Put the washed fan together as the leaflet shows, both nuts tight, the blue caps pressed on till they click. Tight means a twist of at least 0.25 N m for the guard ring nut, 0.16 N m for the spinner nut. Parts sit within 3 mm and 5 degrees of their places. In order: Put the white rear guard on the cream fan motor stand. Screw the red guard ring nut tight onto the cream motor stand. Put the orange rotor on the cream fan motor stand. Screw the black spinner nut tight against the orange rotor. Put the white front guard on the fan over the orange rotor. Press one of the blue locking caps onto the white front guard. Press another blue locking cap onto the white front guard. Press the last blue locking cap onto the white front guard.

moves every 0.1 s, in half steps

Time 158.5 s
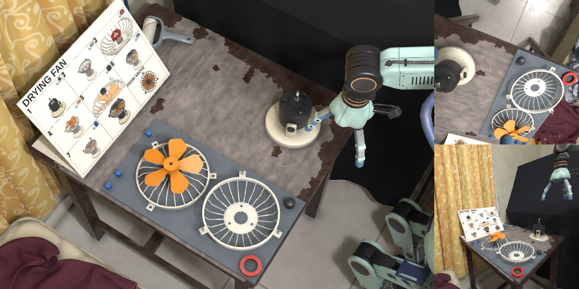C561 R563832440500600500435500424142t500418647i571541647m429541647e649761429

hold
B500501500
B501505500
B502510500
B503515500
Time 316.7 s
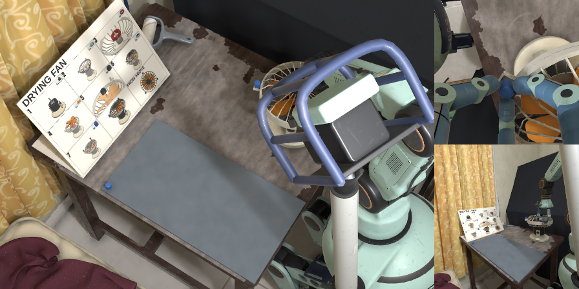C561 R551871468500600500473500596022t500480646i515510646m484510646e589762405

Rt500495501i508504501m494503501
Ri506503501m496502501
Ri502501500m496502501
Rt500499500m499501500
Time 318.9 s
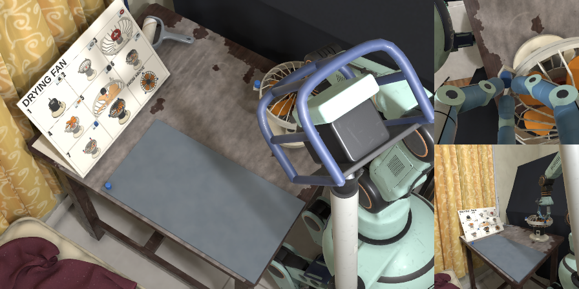C561 R551866468500600500473500596010t500489647i512507647m488507647e590762403

Rt500505500i496497500m504498500
Rt500505500i496497500m504498500
Rt500504500i495497500m505498500
R500502500i495497500m505497500
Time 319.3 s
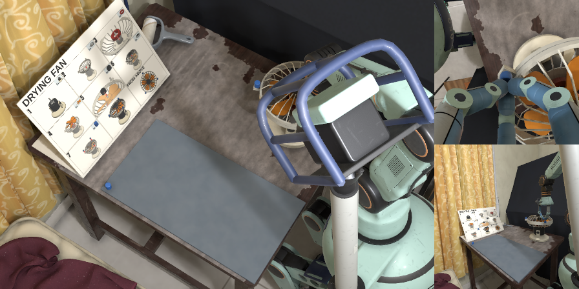C561 R551866468500600500473500596001t500494647i508505647m492505647e590762403

R500506500t500504498i495497498m504497498
R500510500t500514492i484491489m515491489
R500512500t500522486i474485479m525485479
R500512500t500529479i466480468m533480469
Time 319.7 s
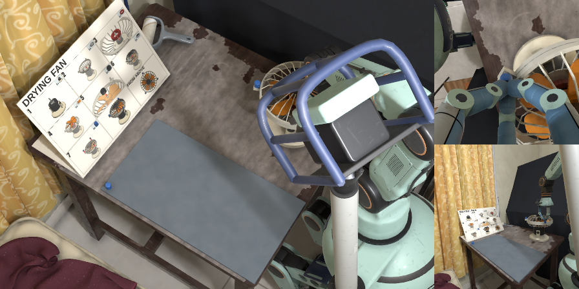C561 R551868468500600500473500596000t500495647i506504647m494504646e590762404

R500514500
R500514500
hold
R502514501
Ri468480469
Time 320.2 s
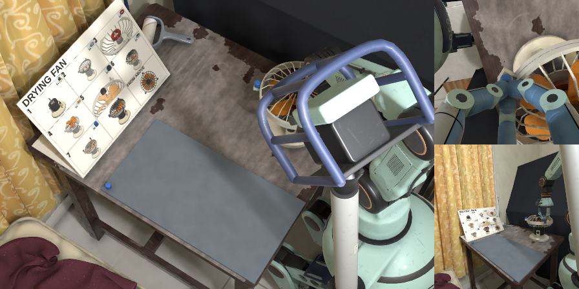C561 R551868468500600500473500596000t500496646i505504646m495504646e589762404

hold
R496500499t500524483i471482473m528483474
R485474498t500508492i487491488m513491488
R457458493t500489499i507503498m493503498
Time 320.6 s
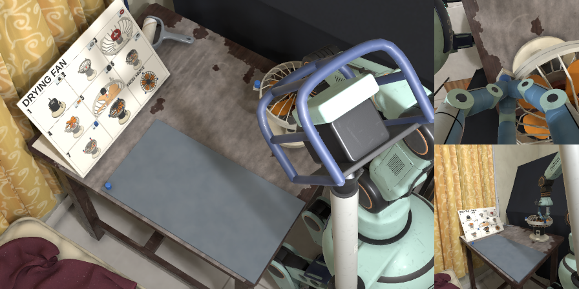C561 R549866468500600500473500596000t500495646i505504646m495504646e591762404

R422466487t500484500i514508500m485508501
R398484485t500484502
R390494485
R389500483
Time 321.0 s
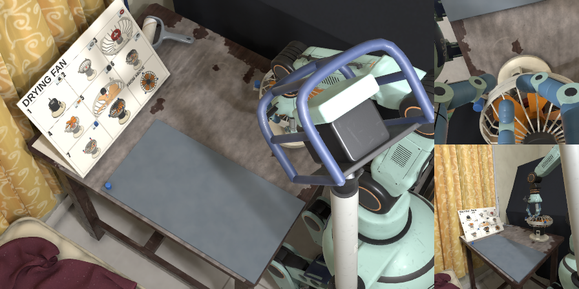C561 R529861465501600500473500596027t500478647i518511646m481511646e591761417

R387506482t500499500
R389512483
R389518483
R389522483
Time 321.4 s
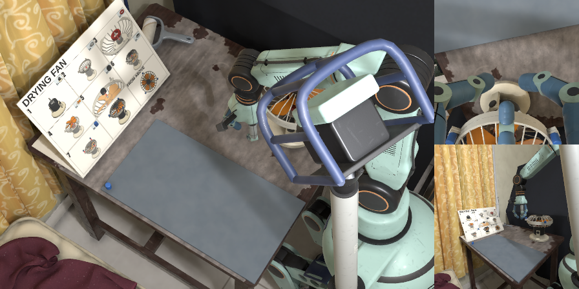C561 R505863461501600500473500596030t500477647i519512646m480512647e576762430

R392522484
R394522484
R395526480
R392528478
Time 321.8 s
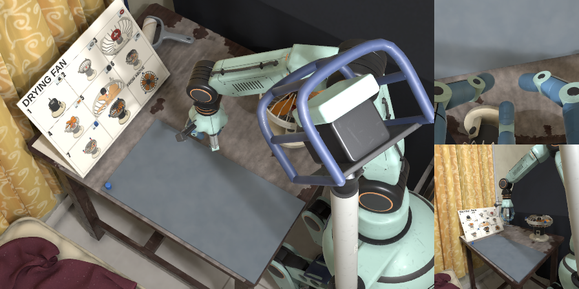C561 R482869457501600500473500596030t500477647i519512646m480512647e556767436

R393526482
R394526484
R394526486
R392524484
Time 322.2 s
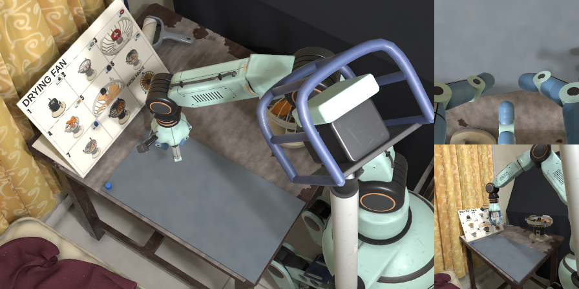C561 R458874453501600500473500596030t500477647i519512646m480512647e536777438

R392524484
R390524485
R391522483
R393526482
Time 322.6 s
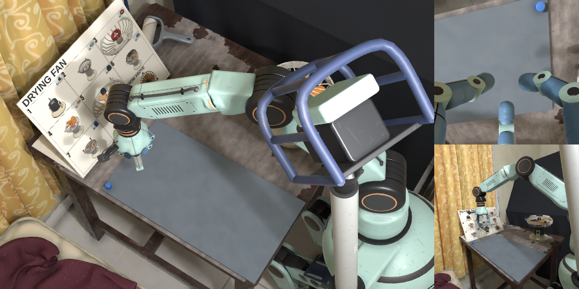C561 R434879448501600500473500596030t500477647i519512646m480512647e517793437

R398532483
R410548483
R435572489
R461578494
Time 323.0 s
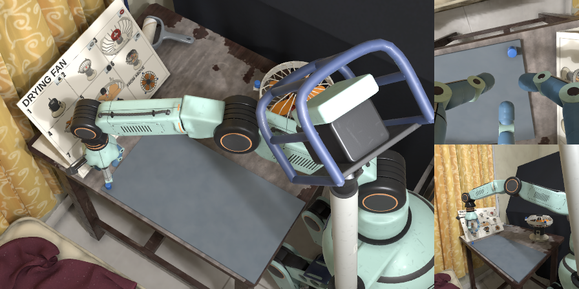C561 R416889445501600500473500596030t500477647i519512646m480512647e501816435

R483566499
R496544501
R501518502
hold
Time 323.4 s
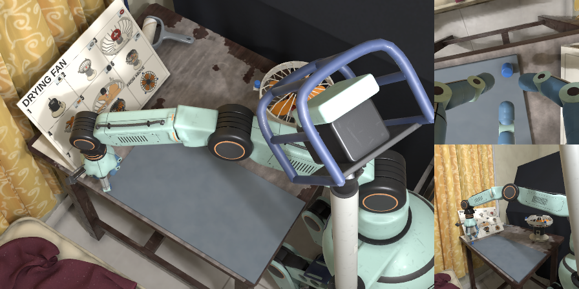C561 R414899444500600500473500596030t500477647i519512646m480512647e499822435

hold
R498522501
R498540501
R498540499
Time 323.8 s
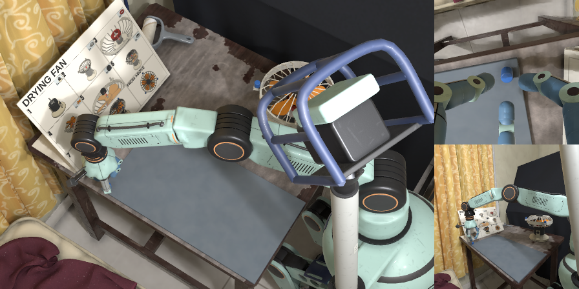C561 R413904444500600500473500596030t500477647i519512646m480512647e498824435

R498528499
R500522500
R501518502
R499512502
